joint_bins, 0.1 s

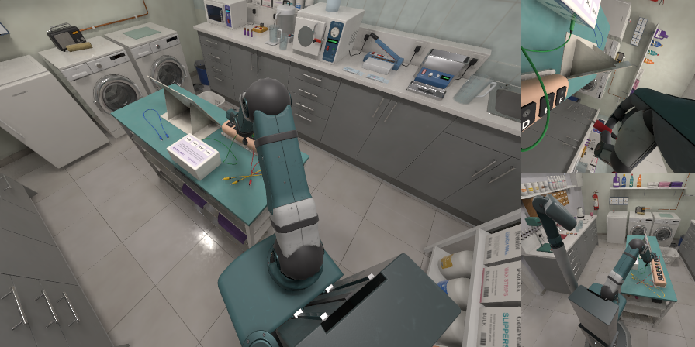R joints 14 41 102 -36 -69, 747 -192 238, 56 -71 -42, 81 57 11, 0, tips 19 35 106, 19 55 107, 6 44 63. Torso joints 668. Base. Head -31 53. Camera 4 135 812, 52 -31 -80, -51 -86 0

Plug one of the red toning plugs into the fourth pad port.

129 140 117 122 117 0 128 128 128 128 128 128 128 128 128 128 128 128 128 128 128
